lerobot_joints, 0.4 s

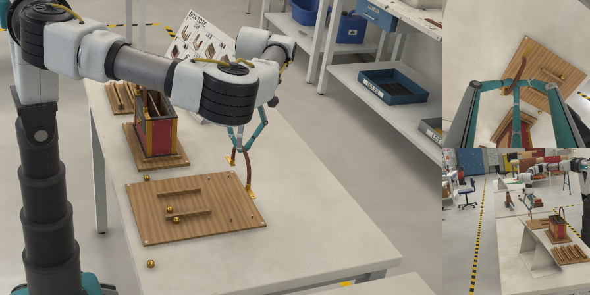R joints 85 54 -92 101 -94 84 55, 488 -211 159, 0 0 -100, -99 12 0, 5, tips 0 -14 199, 5 3 197, -5 3 197. Torso joints 480. Base. Camera -138 -1256 909, 41 75 -53, 90 -43 8
{"j1.pos": 85.4, "j2.pos": 53.7, "j3.pos": -92.4, "j4.pos": 101.5, "j5.pos": -94.2, "j6.pos": 84.3, "j7.pos": 55.2, "grip.pos": 3, "thumb_x.pos": 0.0, "thumb_y.pos": -14.3, "thumb_z.pos": 198.9, "index_x.pos": 5.3, "index_y.pos": 3.4, "index_z.pos": 197.1, "middle_x.pos": -5.0, "middle_y.pos": 3.4, "middle_z.pos": 197.0, "t1.pos": 480.1, "forward.pos": 0.0, "left.pos": 0.0, "turn_left.pos": 0.0}

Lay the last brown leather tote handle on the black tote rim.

{"j1.pos": 89.8, "j2.pos": 52.5, "j3.pos": -89.5, "j4.pos": 104.7, "j5.pos": -90.3, "j6.pos": 90.3, "j7.pos": 59.2, "grip.pos": 7, "thumb_x.pos": 0.0, "thumb_y.pos": 9.5, "thumb_z.pos": 189.8, "index_x.pos": -1.9, "index_y.pos": -14.2, "index_z.pos": 191.1, "middle_x.pos": 1.2, "middle_y.pos": -13.5, "middle_z.pos": 191.0, "t1.pos": 480.2, "forward.pos": 0.0, "left.pos": 0.0, "turn_left.pos": 0.0}
